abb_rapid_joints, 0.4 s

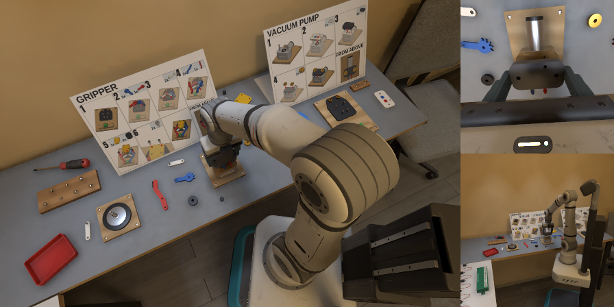R joints 48 1 130 0 48 9, 297 -257 909, 1 0 -100, -84 -55 -1, 81. Torso joints 380. Base. Camera 196 114 1651, 10 -46 -88, -99 -14 -3
MoveAbsJ [47.5,1.2,130.2,0.4,48.4,8.9], vmax, fine, tool0;
g_MoveTo 81.4;
Set_torso [380.0];
Set_base [0.0,0.0,0.0];

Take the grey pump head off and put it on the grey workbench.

MoveAbsJ [48.7,0.7,130.6,0.4,48.7,7.7], vmax, fine, tool0;
g_MoveTo 71.8;
Set_base [-0.2,0.0,0.0];
